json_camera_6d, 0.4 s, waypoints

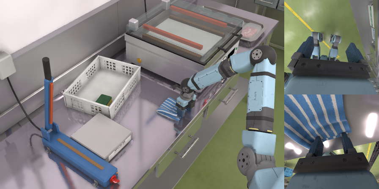R 223 88 1723, -2 76 65, 74 -42 52, 54. L -38 491 1015, -1 75 66, -15 -66 74, 94. Camera 2071, 1 -75 -66
{"right": {"position": [0.223, 0.088, 1.723], "rotation": [-0.669, -0.494, 0.555, 0.743, -0.420, 0.521], "gripper": 0.054}, "left": {"position": [-0.038, 0.491, 1.015], "rotation": [-0.989, 0.091, -0.115, -0.146, -0.657, 0.740], "gripper": 0.094}}

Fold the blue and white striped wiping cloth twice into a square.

{"right": {"position": [0.219, 0.092, 1.723], "rotation": [-0.670, -0.488, 0.560, 0.743, -0.419, 0.523], "gripper": 0.059}, "left": {"position": [-0.039, 0.491, 1.015], "rotation": [-0.989, 0.091, -0.115, -0.146, -0.656, 0.740], "gripper": 0.094}}
